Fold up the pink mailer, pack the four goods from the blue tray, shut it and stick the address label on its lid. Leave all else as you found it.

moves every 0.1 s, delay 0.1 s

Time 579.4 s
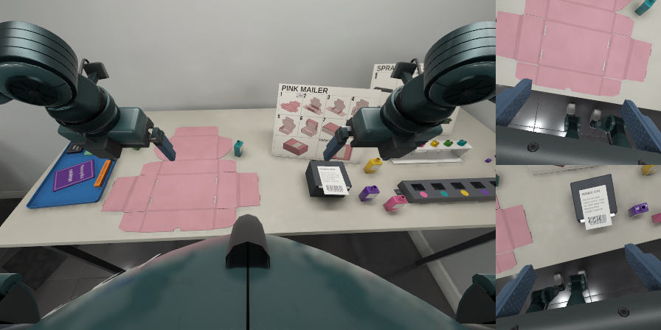C550 R557578319500595531600500499110e625528272 L447578320501595531600500499110e376527277 E500550

B507536504
B506535504
R500500500 B506534504
B506533504
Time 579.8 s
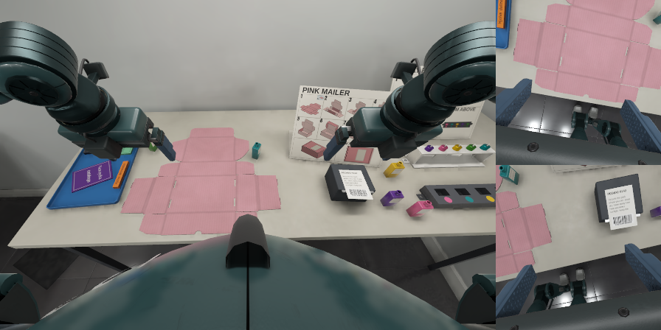C550 R557578319500595531600500499110e625528272 L447578320501595531600500499110e376527277 E500550

B506532503
B506530503
B505528503
B505526503
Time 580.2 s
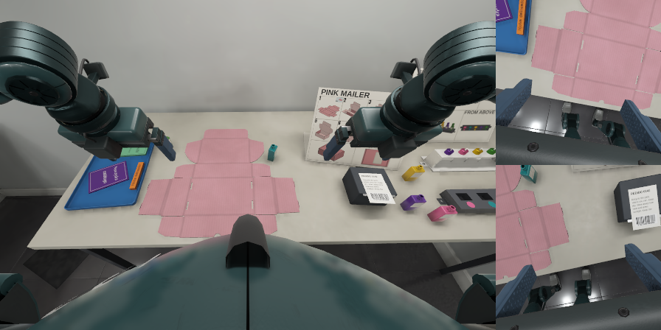C550 R557578319500595531600500499110e624528273 L447578320501595531600500499110e375527277 E500550

B505525503
B504523503
B504521503
B504519502
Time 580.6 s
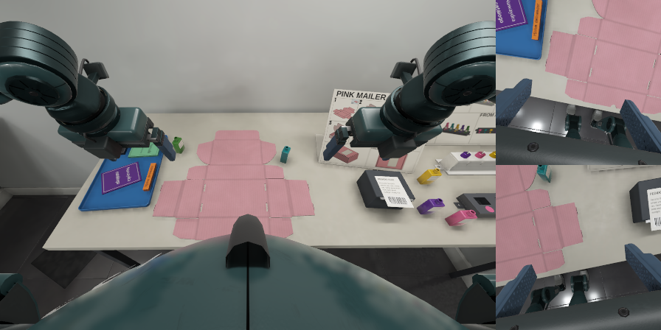C550 R557578319500595531600500499110e625528272 L447578320501595531600500499110e376527277 E500550

B503517502
B502514501
B502512501
B502510501
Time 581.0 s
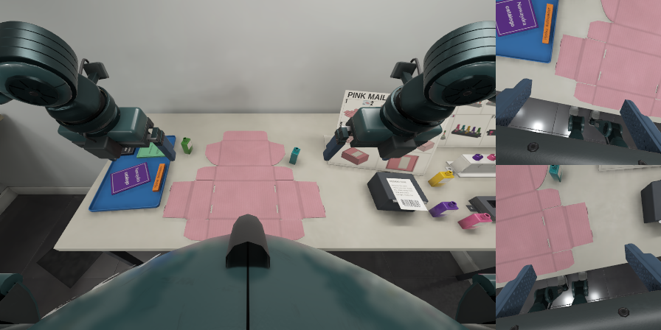C550 R557578319500595531600500499110e625528272 L447578320501595531600500499110e377527277 E500550

B502508501
B501506501
hold
hold
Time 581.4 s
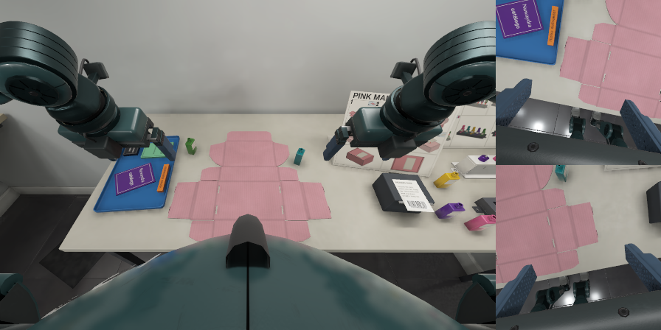C550 R557578319500595531600500499110e625528272 L447578320501595531600500499110e376527277 E500550

hold
hold
hold
R503512501498500498460 L496511501498500502460
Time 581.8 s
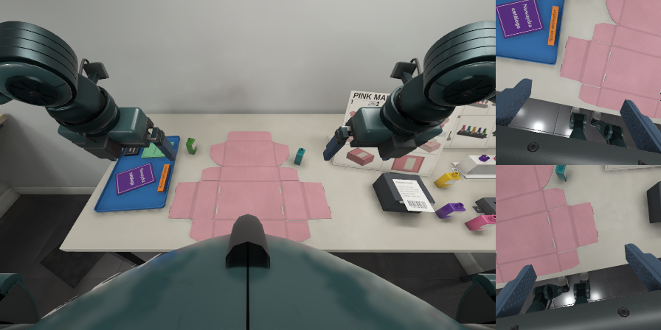C550 R557578319500595531600500499110e625528272 L447578320501595531600500499110e376527277 E500550

R507525502497501496460 L493524502497499504460
R510539503495501494460 L490540505495499507460
R513549504493501492460 L487550507493499508460
R515554504492502491460e491513517 L486554507492499509460e509514517
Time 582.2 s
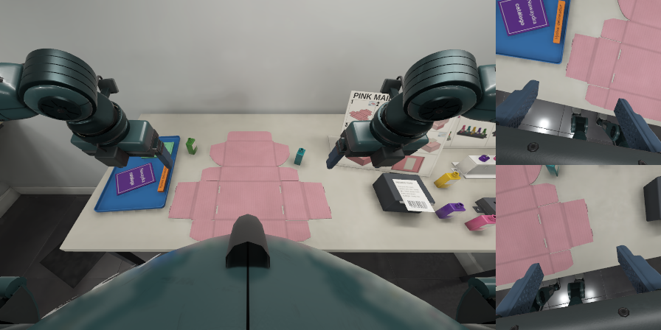C550 R559588320506596526600494498087e624531275 L444588321494596526600506500090e377531280 E500550

R515554503493502490460 L486554507493499509460e512514519
R515554504493502490460 L486553506493499510460e513517520
R515555505493502491460 L487553504493499509460e515519520
R516554504493501491460 L486553504493499509460
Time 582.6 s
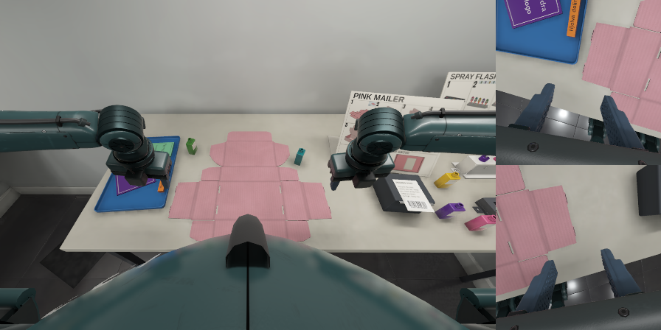C550 R566612322520597514598480497051e620538283 L438612325480597515598520500054e382538288 E500550

R516550502493501491460 L486551505493499509460
R513543502494501493467 L488545504494499508464
R510535502495501494500 L491537502496499506500e516517513
R508525501497501495500 L493527500497499504500e510510508
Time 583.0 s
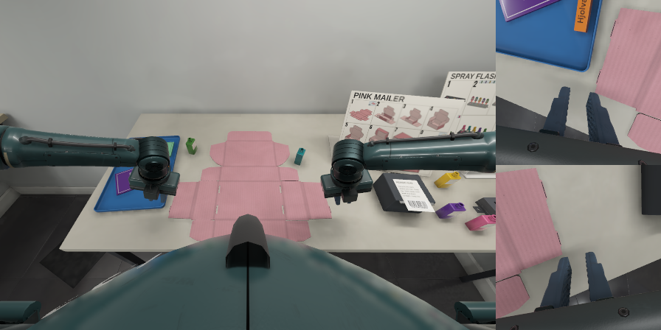C550 R572634323533594503595467498015e614547290 L432634326467594504594533499018e390547295 E500550

R505516500498501497500 L495517501498500503500
R502508500 L497507501
hold
L500500499
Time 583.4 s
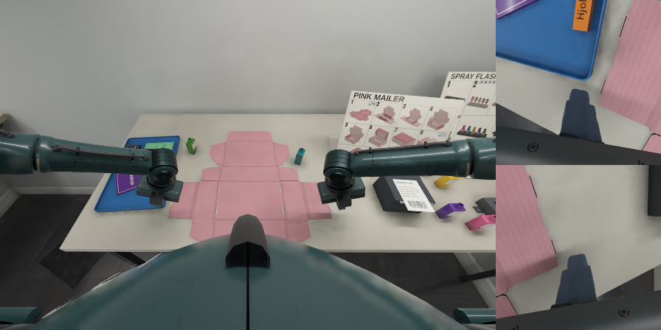C550 R575642323538593499593462498000e610551293 L430642327463593501593537498000e394551298 E500550

hold
L500500500
hold
R501505500 L501505499
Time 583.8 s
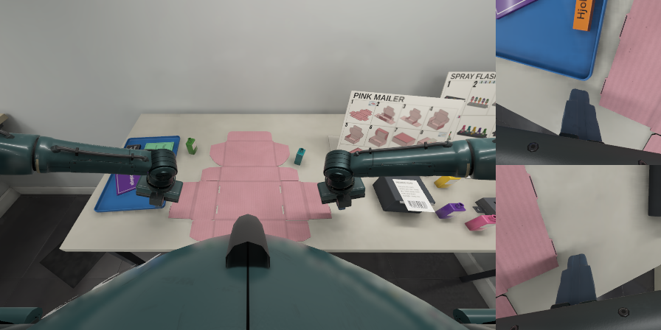C550 R575642323537593500593463498000e610551293 L430642327463593501593537498000e393551298 E500550

R501515499 L501514497
R501522499 L501520497499499500500
R500521499 L500519498
R499516500e493505505 L501515499
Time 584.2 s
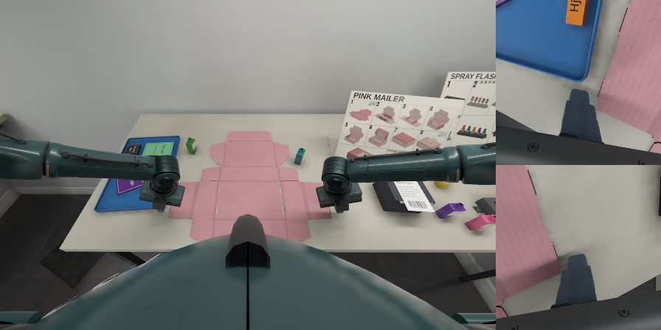C550 R575648323537593499593463498000e609554293 L430648326463593500593537499000e395554299 E500550

R499510500e494504504 L501511499
R499506501e497502502 L501507500
Re499503500
R500501500
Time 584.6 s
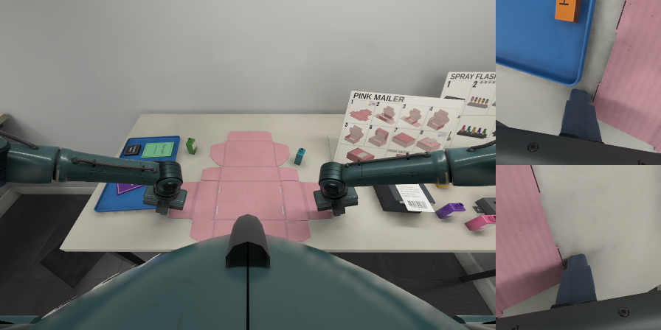C550 R575652323537593499593463498000e607556295 L430652326463593500593537499000e397557299 E500550

hold
hold
R496501500 L504501499
R492502500 L508501499
R489502500 L511501499
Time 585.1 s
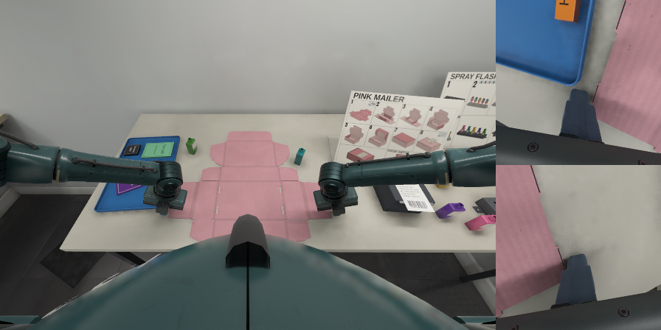C550 R575652323538593500593462498000e607557295 L431652326462593500593538499000e397557299 E500550

R488501500 L511501500
R490500500 L508500500
R491497500500499502500 L508497500500501498500
R491491500 L508492500
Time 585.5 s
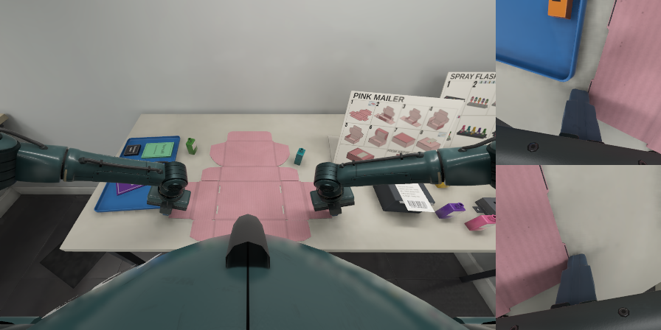C550 R573652323540592499592460498000e605557296 L433652325461592500592539499000e399558301 E500550

R490485500 L508485501
R488478500 L511478501e498485502
R486473501 L513473501
R483472501e500485503 L516471501
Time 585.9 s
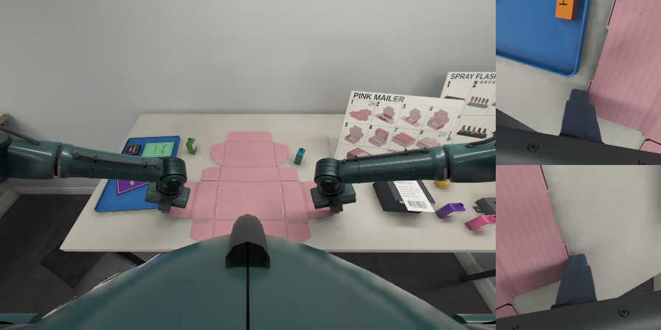C550 R572648323540592499592460498000e606555296 L433648325461592500592539499000e398554301 E500550

R482473501e497485505 L517472501
R482474501 L518473501
R481475501 L519474501
R481479500 L518479501
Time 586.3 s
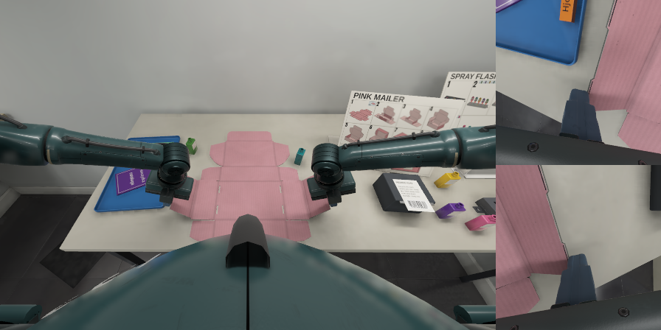C550 R566635323538592500592462498000e606549298 L440635325462593500593538499000e398548302 E500550

R485484500 L515485501
R498495500 L502495500
R512506500 L488506501
R520514499 L479515500
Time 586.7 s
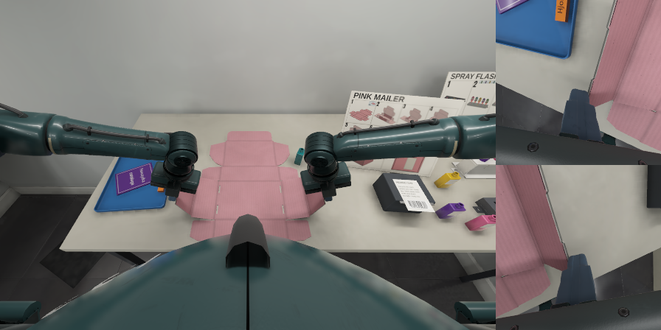C550 R560628323538593500593462498000e604546299 L445628325463593500593537498000e400546303 E500550

R520516502500500501500 L480517502
R510511513502499504500 L490510512502501496500
R498504526503499507500 L503501525504501492500
R490499537505499511500e498497502 L510498539505501489500e502496502
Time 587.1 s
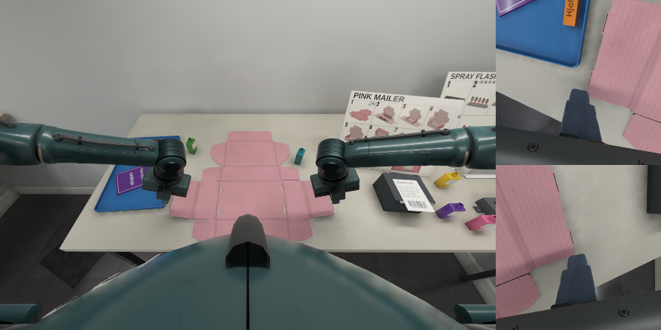C550 R568634324536593500593464499000e608548295 L438634326463593501593537498000e396548300 E500550

R485498545506498514500e497497503 L515499548506502487500
R482500549507498515500 L519501550507501485500
R480502547507499514500 L520504546506501485500
R482504539506499512500 L518505537506501487500
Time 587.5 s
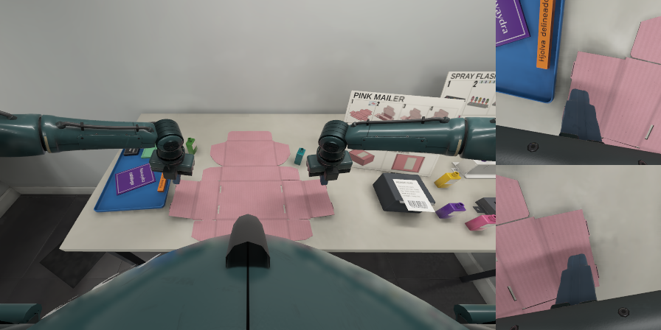C550 R563634341520598508598480499000e606548297 L443633344480598509598520499000e397548301 E500550

R485505531505499510500 L515506529505501490500
R489511520504500508500 L511511520504500493500
R493515512502500505500 L508515512502500496500
R497517505501500502500 L504517505501500498500
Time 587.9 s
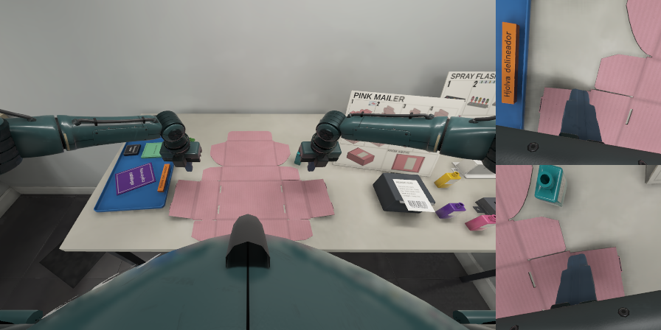C550 R556636357503599516600497499000e603553299 L450636359498599516600503498000e401553303 E500550

R499514501 L502515501
R500509499e498501501 L500509500
L500503500
hold
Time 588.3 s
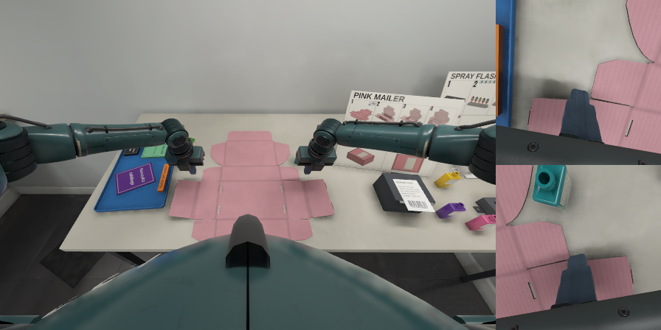C550 R555642359500598517600500498000e601556300 L452643361500599517600500499000e403557304 E500550

hold
R502510503500499500500 L502510499500499500500e504501502
R503520506500498500500 L503520499
R502523504 L503522500500499500500
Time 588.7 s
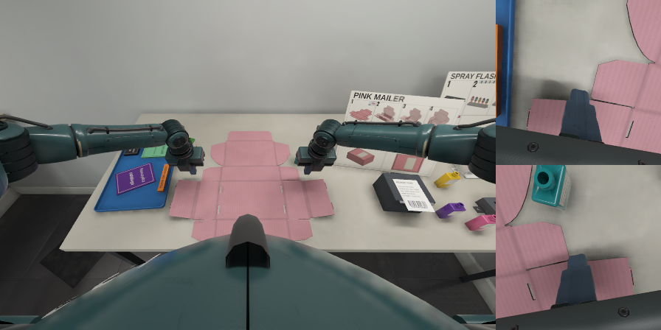C550 R555643359500598518600500499000e600556300 L452643361500599517600500499000e404557304 E500550

R499518502 L501518500
R499513500 L502513500
R498508500 L502508500
R496505501 L504503500
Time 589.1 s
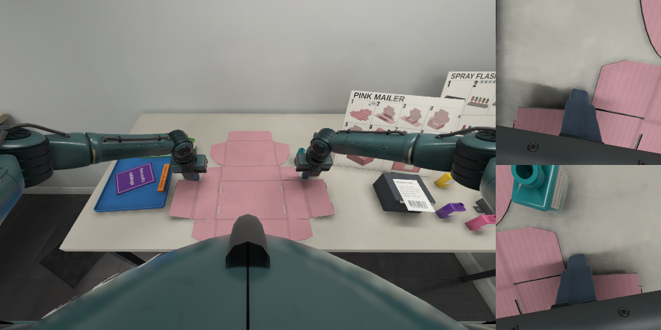C550 R556652361500598517600500500000e597561301 L453652360500599517600500500000e407561305 E500550

R493503501 L507503500
R490504501 L510503500
R489503500 L511503500
R490502500 L509502500
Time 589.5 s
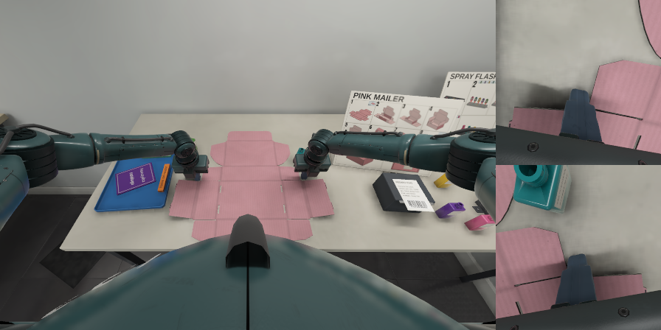C550 R555653361501598518600499500000e596562302 L454653361499598517600501500000e408562306 E500550

R493500500 L507500500
R493496500 L504497501
R492492499 L505492501
R491486499 L507486500
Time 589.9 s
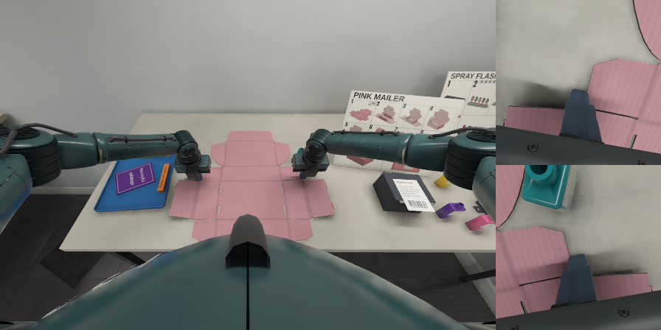C550 R553652361501598517600499500000e595561302 L455652360499599517600501500000e409561305 E500550

R490483500 L510482499
R487483500e499489503 L514482499
R486485500 L515484499
R488491500 L513490499
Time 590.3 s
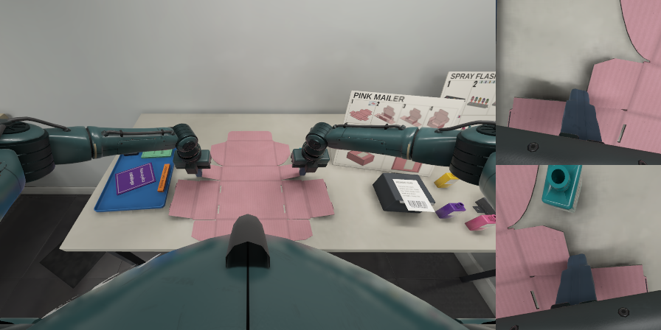C550 R552646361502598518600498500000e596558302 L457646361498598517600502501000e408558306 E500550

R493498500 L507498499
R502504499 L497505499
R510508499 L489510499
R513511499 L486512500
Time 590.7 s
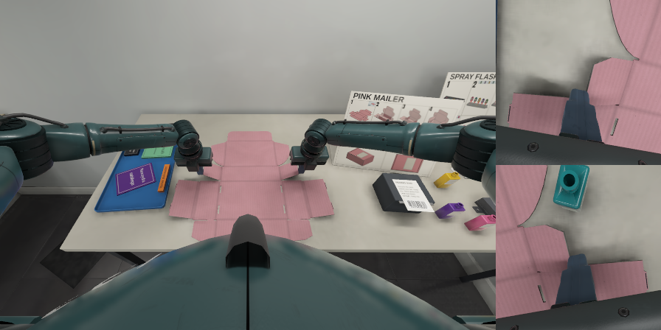C550 R551644361501598518600499500000e596557302 L458644361499598517600501500000e407558306 E500550

R513512501 L487512500
R509513500 L492513499e499502499
R504514499 L497514500
R500511500 L501510501
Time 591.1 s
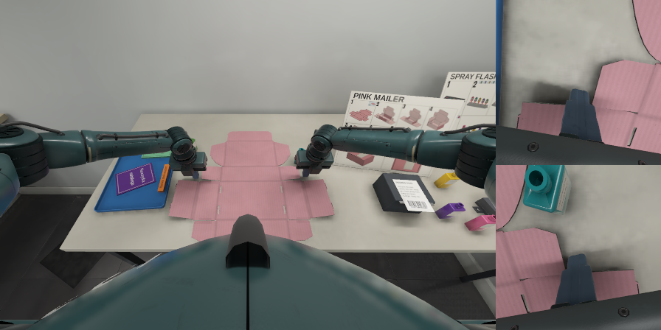C550 R555649361500598517600500500000e598560301 L453649360500599517600500500000e406560304 E500550

R498506500 L502506500
hold
hold
hold
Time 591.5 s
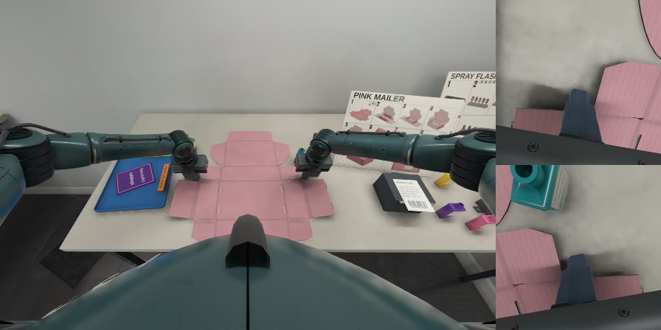C550 R555652361500598517600500500000e597561301 L453652360500599517600500500000e407561305 E500550

R497500500 L503500500
R493501499 L507500501
R492501499 L508500501
R493499499 L507499501
R494491500 L507492501
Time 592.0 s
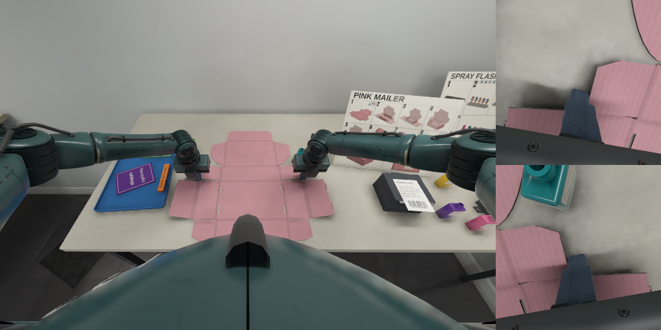C550 R553652360500598518600500500000e596562301 L455652361500599517600500500000e408561305 E500550

R492484500e501489502 L510484501
R489482500500500504500 L513481500501501496500
R485483500500500507500 L515483500500501493500
R483486500500499510500 L517487500500500490500
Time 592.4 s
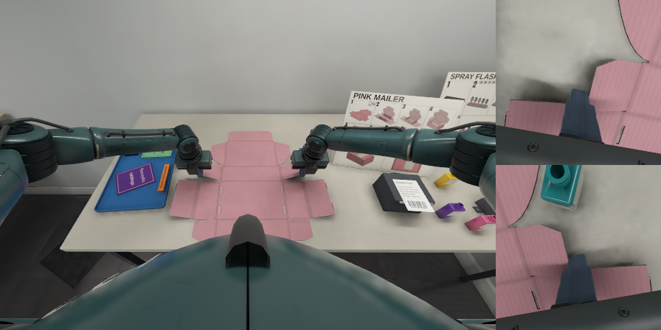C550 R551647361499598518600501499000e597559302 L458647361501598518600499500000e408559306 E500550

R481489501500499512500 L519489500500500488500
R478493500500499513500 L522492500500500487500
R475495499499500513500 L525494501500501487500
R472497499499500509500 L527497501500500490500
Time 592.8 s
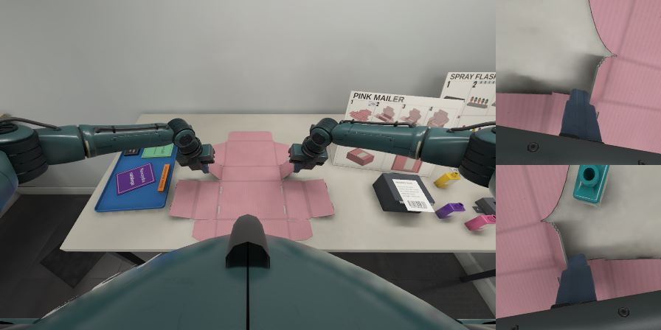C550 R544642361483597518599517500000e599559300 L465642361516597517599483500000e405559304 E500550

R470499500500500505500 L528501501500500495500
R469506500e482504510 L529507500e519504508
R471512500e478505511 L529512500e522505509
R476516501 L524515500
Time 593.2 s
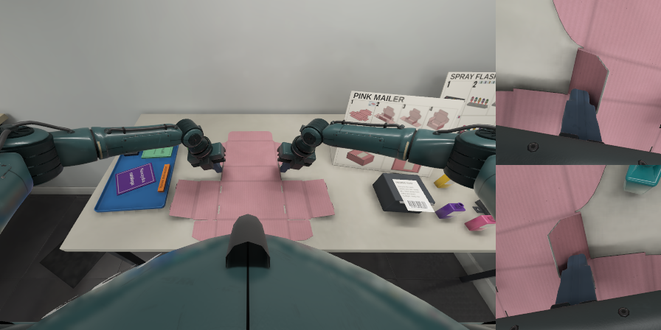C550 R531642361474595517597526500000e595561302 L477642361526595517597474500000e410561306 E500550

R481518500 L520517500
R487518500 L514518500
R492517500 L510518500
R496511500 L504511500
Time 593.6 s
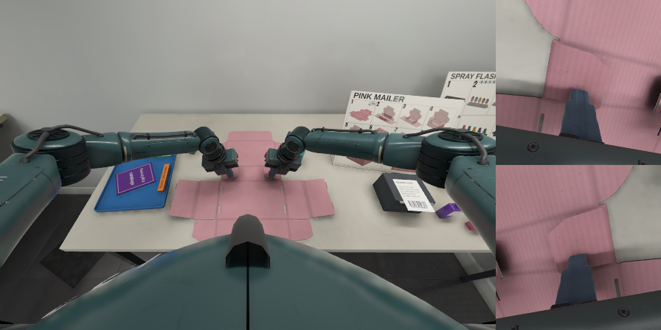C550 R523648361475595517597526500000e587565305 L485648361525595517597474500000e419566308 E500550

R498503500 L502503500
R498492499 L502492499
R499478500500499500500 L501479499
R507466501501500497500 L493466500500500502500e489479503
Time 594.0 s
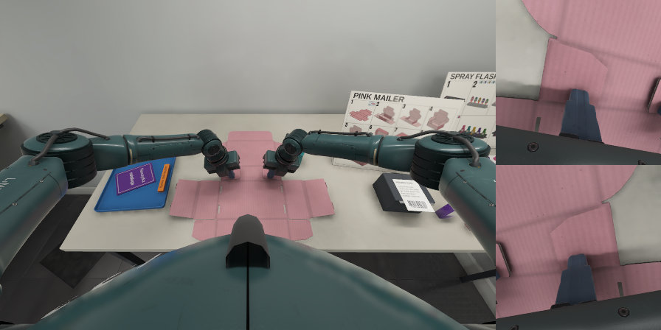C550 R522649361475595517597526500000e586566305 L487649361525595517597475500000e420566308 E500550

R516462500500500494500 L485461499500500505500e485472502
R527467499500500493500 L475465500500500508500
R533474497499500492500e518477496 L468472498499500509500
R530485489498500492500 L471483490498500508500
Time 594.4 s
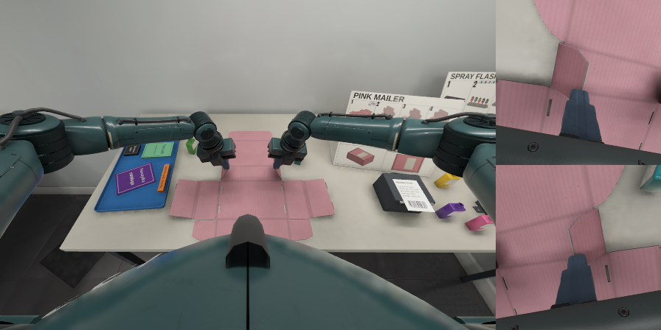C550 R526636361480596518598520500000e592557305 L483636361521596518598479500000e414556309 E500550

R524493480497500493500 L476492481497500507500
R525497472495500493500 L476497472495500507500
R528496469495500492500 L473497467494500508500
R525498466495499493500 L475499465495501507500
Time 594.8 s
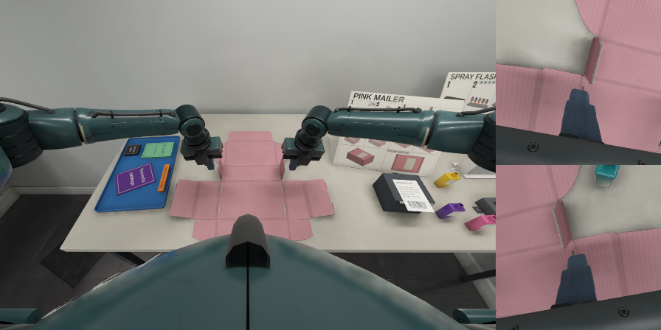C550 R540630353492599514600508500000e600551301 L469630353508599513600492500000e406551306 E500550

R521501464495499495500 L479502463495501504500e482494489
R517504460495500498500e519496485 L482505459495500502500
R515507456495500499500e520497483 L484506455495500501500
R512507458496500500500 L487507456496500500500
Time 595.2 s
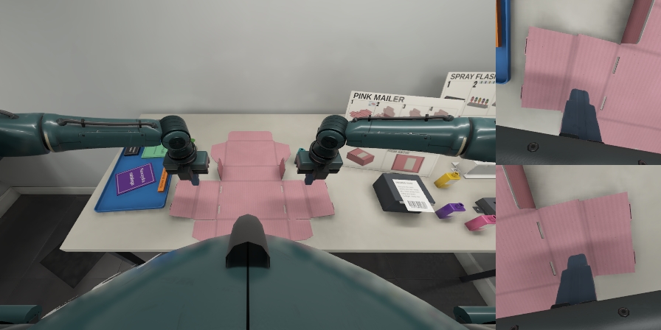C550 R550630336500600507600500500000e609548295 L459630337501600507600499500000e397548301 E500550

R510507462496500500500 L489507461496500500500
R508508470 L492508469
R506511478498500499500 L494511477498500500500
R505517485498500500500 L496516485498500500500
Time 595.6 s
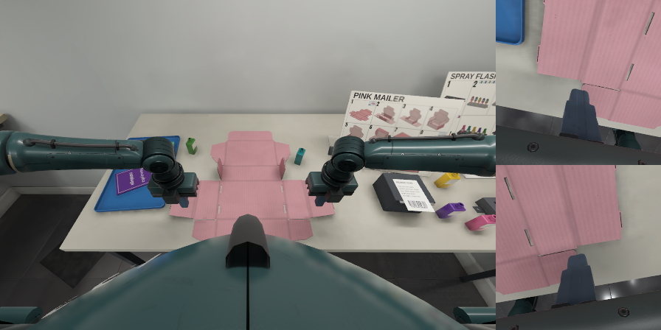C550 R554633322500600502600500500000e616549288 L454632322500600502600500500000e389550294 E500550

R505521491 L496521490
R504520496 L498520495
R503515497 L498515498e504505502
R501508499 L499508500
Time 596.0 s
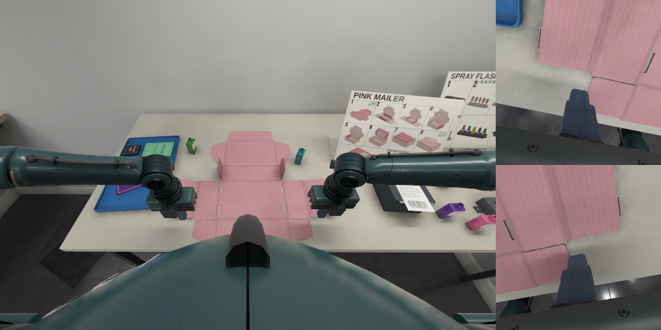C550 R556640316500600500600500500000e617553286 L452640315500600500600500500000e388554293 E500550

hold
R500500500 L500500500
hold
R500502500 L500501500
R501510500 L503510500
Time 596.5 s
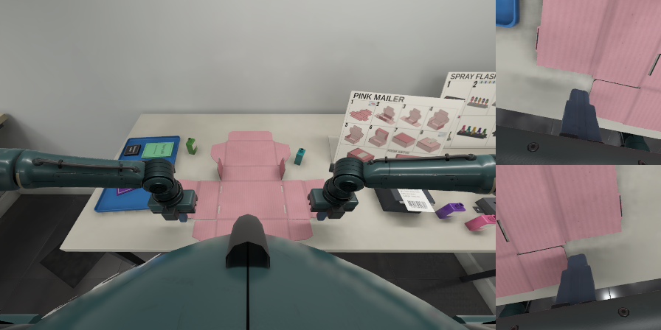C550 R556643315500600500600500500000e616554286 L452643315500600500600500500000e389554293 E500550

R501519499 L505520500
R500521500e494507505 L504522499
R499518500 L502518500
R498513500 L501513500
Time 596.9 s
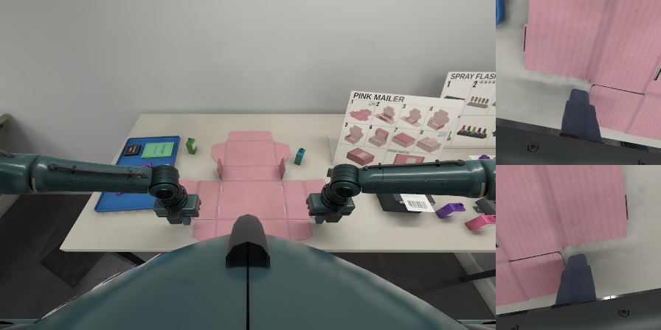C550 R556650315500600500600500500000e615556287 L454649315500600500600500500000e391558294 E500550

R498509499 L502509500
R496504500 L504505500
R493503500 L506502500
R490503500 L509502500
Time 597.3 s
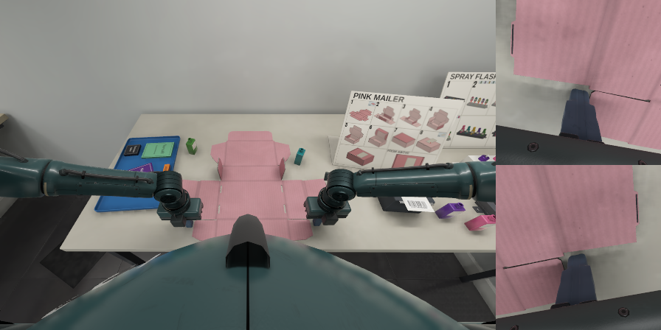C550 R556653315500600500600500500000e613558289 L454653315500600500600500500000e393560295 E500550

R489503500 L509502500
R493502500 L507501500
R495499500500500501500 L505499500
R494495500 L506495501
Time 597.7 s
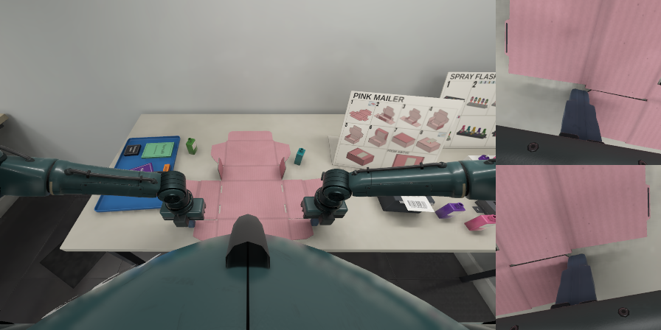C550 R554653315501600500600499500000e612559290 L456653315499600500600501500000e394561296 E500550

R493490500 L506490501
R491486500 L508485500
R489484500 L510483500e501490504
R488482500 L512483500
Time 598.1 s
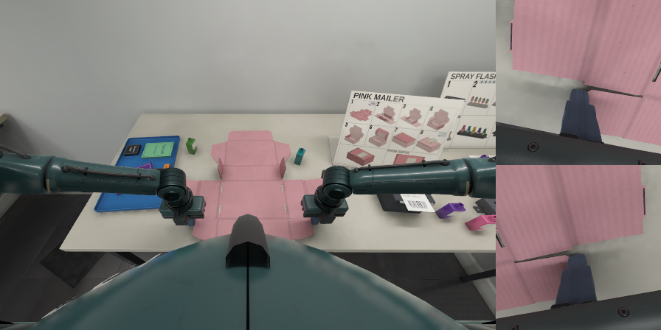C550 R553650315502600500600498500000e612557290 L457650315499600500600501500000e394559296 E500550

R487483500 L514484500
R489489500 L512489500
R494497500 L507497500
R504505501 L497505500
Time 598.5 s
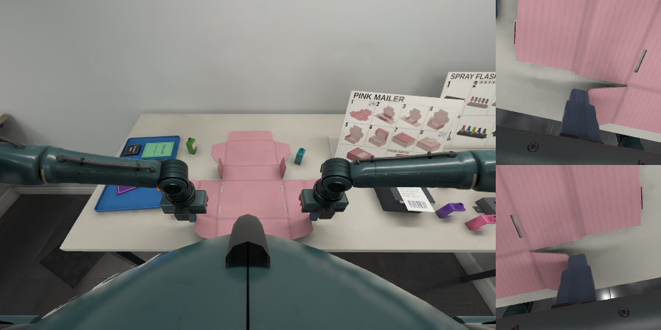C550 R551643315502600500600498500000e612555291 L459643315498600500600502500000e395556298 E500550

R512509501e508499492 L489509499
R514511500e507498493 L486511499
R513511500e505501494 L487511500
R508514500 L491513501
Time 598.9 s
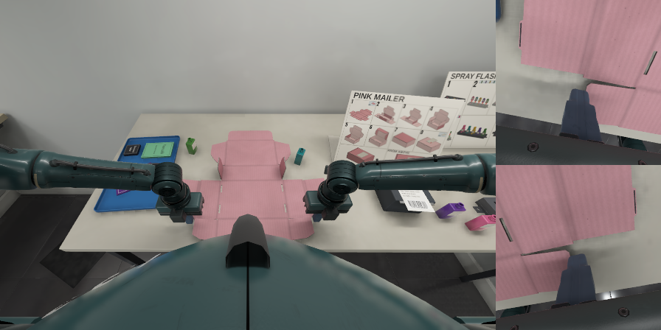C550 R554646315500600500600500500000e614555288 L456646315500600500600500500000e392556295 E500550

R504514500 L497515500
R500511500 L500511499
R499506500 L501506500
hold
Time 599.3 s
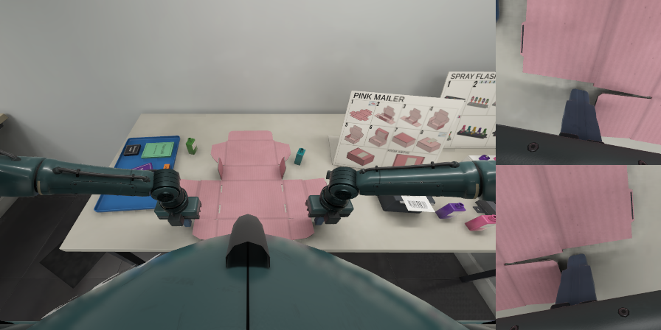C550 R557652315500600500600500500000e614557287 L453652315500600500600500500000e392559294 E500550

L501501500
hold
hold
R497500501 L504500502
